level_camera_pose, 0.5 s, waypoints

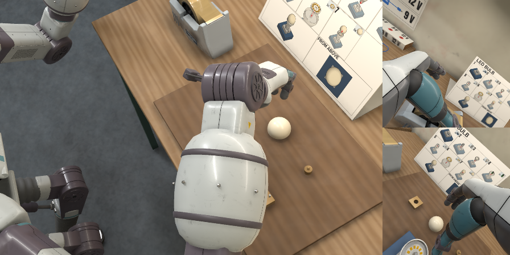R 45 807 542, 0 100 0, 64 0 77, 101, tips 22 -4 153, 34 116 155, 9 118 155. L -149 734 964, 75 40 -53, -54 -10 -84, 119, tips 21 13 152, 30 -130 154, 6 -130 154. Camera 957, -12 84 53, 99 14 0
R511702385500600500564500577101t500500500i500500500m500500500 L463683491575540447446490416119t500500500i500500500m500500500

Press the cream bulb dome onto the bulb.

R521718392500600500564500577079t500512500i500491500m500489500 L463684491
